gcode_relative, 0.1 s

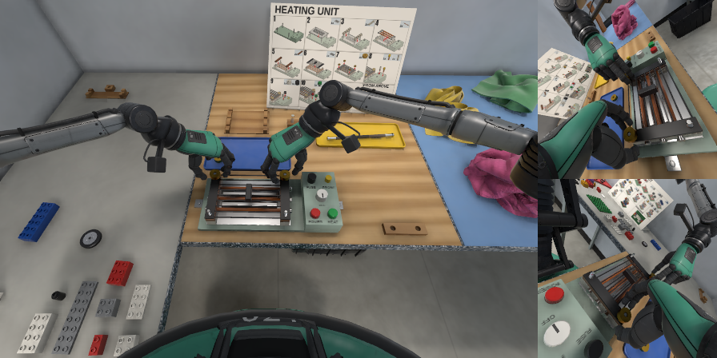R 458 -41 867, 0 0 -100, -31 95 0, 38, tips 15 20 124, 24 73 125, 6 73 125, -10 40 66, -21 39 59. L 462 137 866, -1 1 -100, -32 95 1, 37, tips 15 -21 125, 24 -73 125, 6 -73 125, -10 -40 65, -21 -39 60. Base. Head 0 52. Camera 99 0 1363, 57 0 -82, 0 -100 0

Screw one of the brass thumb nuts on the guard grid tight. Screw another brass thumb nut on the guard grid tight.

T1 G91 G1 X0.1 Y0.0 Z0.4 A0.2 B0.0 C8.1 S37.5
T2 G91 G1 X0.0 Y0.0 Z0.0 A-0.2 B0.0 C7.9 S36.9
